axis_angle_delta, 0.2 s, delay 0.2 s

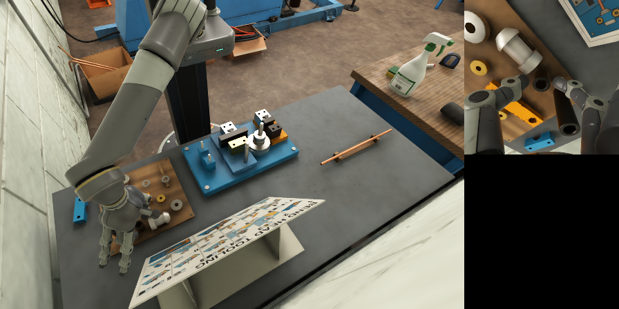R 631 -405 41, 0 0 -100, 71 -71 0, 38, tips 0 -32 175, 30 122 159, 0 29 177, -30 122 160. Base. Camera 967 -287 729, -51 29 -81, 47 88 2

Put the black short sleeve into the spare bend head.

position: -0.1 -0.1 -0.4; rotation: -0.64 -0.76 0.06 0.2; gripper: 3.6; thumb: 0.0 0.3 0.1; index: 0.0 0.3 -0.2; middle: 0.0 -0.1 0.1; ring: 0.0 0.3 -0.3
base: 0.0 0.0 0.0
